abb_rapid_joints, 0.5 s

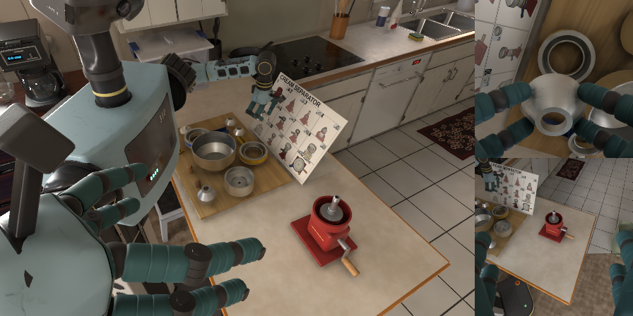R joints 24 86 40 107 -39 96 -107, 309 -296 660, 40 75 -53, 89 -45 4, 112, tips 19 -66 131, 19 66 131, -19 66 131, -19 -66 131. L joints -41 53 49 118 66 -104 62, 281 502 211, -2 1 -100, -45 -89 0, 35, tips 19 26 111, 19 -26 112, -19 -25 112, -19 26 112. Torso joints 899. Base. Camera 385 -415 864, -15 71 -69, 98 21 0
T_ROB_R: MoveAbsJ [24.4,85.9,39.8,107.2,-39.5,96.4,-106.9], vmax, fine, tool0;
T_ROB_R: g_MoveTo 111.7;
T_ROB_R: Set_thumb [18.6,-65.8,131.2];
T_ROB_R: Set_index [18.6,65.7,131.2];
T_ROB_R: Set_middle [-18.6,65.7,131.2];
T_ROB_R: Set_ring [-18.6,-65.7,131.2];
T_ROB_L: MoveAbsJ [-41.2,52.8,48.7,118.2,65.8,-104.2,61.9], vmax, fine, tool0;
T_ROB_L: g_MoveTo 35.2;
T_ROB_L: Set_thumb [18.5,25.8,111.3];
T_ROB_L: Set_index [18.6,-25.6,112.1];
T_ROB_L: Set_middle [-18.6,-25.5,112.0];
T_ROB_L: Set_ring [-18.6,25.7,112.0];
Set_torso [898.8];
Set_base [0.0,0.0,0.0];

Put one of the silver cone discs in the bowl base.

T_ROB_R: MoveAbsJ [24.4,85.8,39.9,107.3,-39.5,96.5,-106.8], vmax, fine, tool0;
T_ROB_L: MoveAbsJ [-16.5,80.3,9.7,107.6,79.1,-86.3,65.3], vmax, fine, tool0;
T_ROB_L: g_MoveTo 19.9;
T_ROB_L: Set_thumb [18.5,11.7,103.3];
T_ROB_L: Set_index [18.6,-4.1,98.6];
T_ROB_L: Set_middle [-18.6,-4.1,98.6];
T_ROB_L: Set_ring [-18.6,4.3,98.5];
Set_base [0.1,0.0,0.0];
